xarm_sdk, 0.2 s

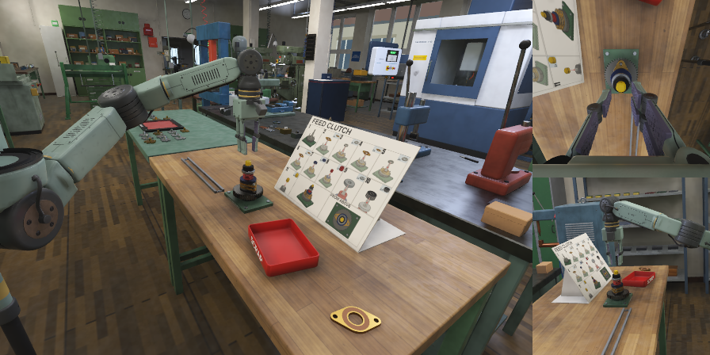R 770 172 1053, 0 0 -100, -100 -6 0, 32. Base. Camera 406 -575 1304, 46 80 -39, 87 -49 4
arm.set_servo_cartesian([770.0, 172.1, 1052.6, -180.0, 0.0, -86.8])
arm.set_gripper_position(228)
base.move(0.0, 0.0, 0.0)

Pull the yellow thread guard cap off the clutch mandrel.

arm.set_servo_cartesian([770.8, 172.8, 1025.7, -179.9, -0.1, -86.8])
base.move(-0.2, 0.2, 0.0)
